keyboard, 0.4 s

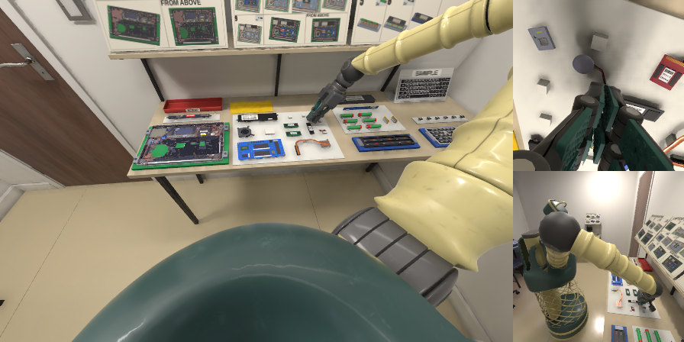R 265 501 676, -42 91 -3, 7 0 -100, 3. Base. Head -27 54. Camera 541, 0 81 59, 100 0 0

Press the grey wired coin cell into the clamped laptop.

> a59 r21 s8 x1
